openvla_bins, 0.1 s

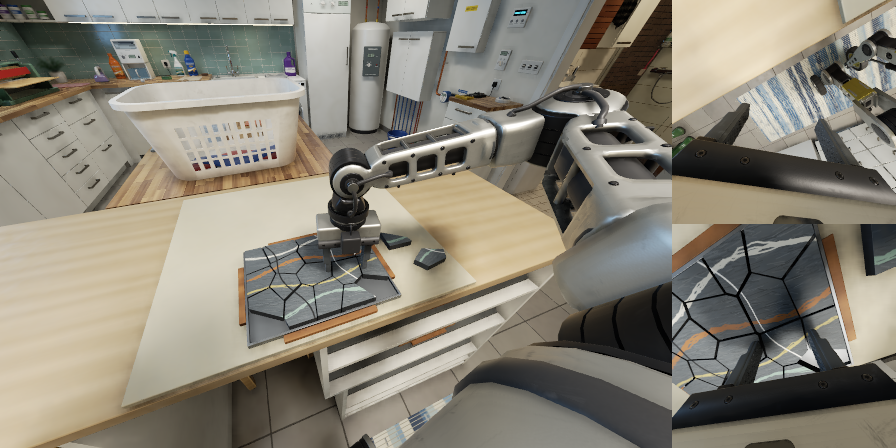R 21 83 472, 0 77 64, 99 -7 8, 65. L -419 249 165, 0 76 65, 93 23 -27, 92. Base. Head -29 40. Camera 412, 0 -77 -64

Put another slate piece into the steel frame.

129 124 125 128 128 128 150 128 128 128 128 128 128 213 128 128 128 128 128
